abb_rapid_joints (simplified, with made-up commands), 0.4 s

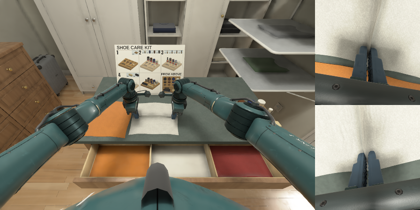R joints 65 4 -76 33 72 -73 -63, 595 -88 855, 0 10 -99, 100 0 0, 5. L joints 61 6 -61 34 59 -76 -67, 600 115 855, 0 -11 -99, -100 0 0, 5. Torso joints 497. Base. Head 0 45. Camera 110 0 1427, 71 0 -71, 0 -100 0
T_ROB_R: MoveAbsJ [64.9,4.2,-75.9,33.0,71.6,-72.6,-62.7], v10, fine, tool0;
T_ROB_R: g_MoveTo 5.2;
T_ROB_L: MoveAbsJ [61.0,5.6,-60.9,33.5,59.1,-76.4,-67.2], v10, fine, tool0;
T_ROB_L: g_MoveTo 4.9;
Set_torso [496.8];
Set_base [0.0,0.0,0.0];
Set_head [0.0,45.1];

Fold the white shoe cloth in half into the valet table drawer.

T_ROB_R: MoveAbsJ [65.0,3.6,-75.8,31.7,71.7,-72.4,-63.4], v20, fine, tool0;
T_ROB_R: g_MoveTo 0.2;
T_ROB_L: MoveAbsJ [60.9,5.2,-61.1,32.9,58.9,-76.3,-67.2], v10, fine, tool0;
T_ROB_L: g_MoveTo 0.0;
Set_base [0.0,-0.2,0.0];
Set_head [0.1,45.1];
